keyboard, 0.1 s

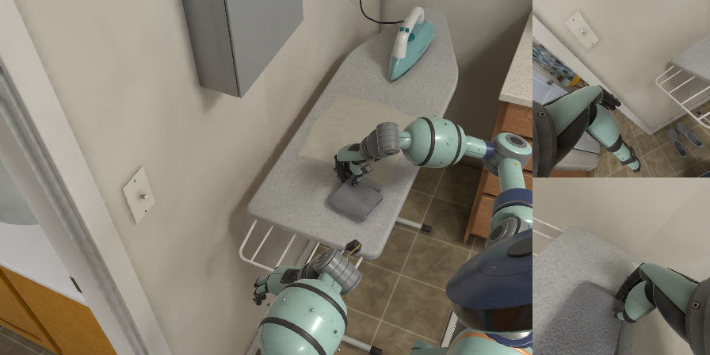R 125 1180 1054, 3 100 -2, -73 4 68, 15, tips 15 32 125, 21 62 125, 4 62 125, -12 62 121. L -36 1036 608, 0 100 0, 89 0 -46, 96, tips 15 12 123, 21 -106 124, 4 -106 125, -13 -107 122. Camera 2097, -6 74 67, 100 8 0

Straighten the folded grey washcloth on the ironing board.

R> a1 w1 x5 thumb 0 5 0 index 0 -3 0 middle 0 -3 0 ring 0 -2 0
